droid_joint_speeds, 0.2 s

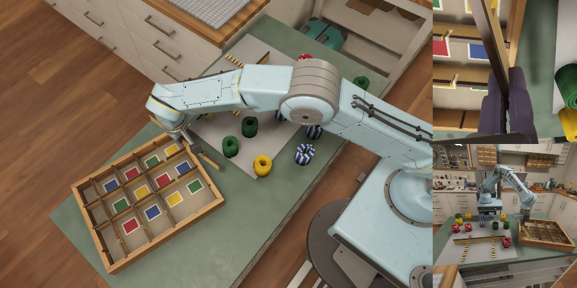R joints -27 56 -1 64 -20 70 6, 653 297 122, 3 -1 -100, 4 -100 1, 4. Torso joints 528. Base. Camera 259 502 910, 34 -29 -89, -75 -66 -7

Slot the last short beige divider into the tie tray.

[-0.30, 0.06, -0.16, -0.12, 0.12, 0.13, 0.74, 1.00, 0.000, 0.000, 0.000, 0.00]
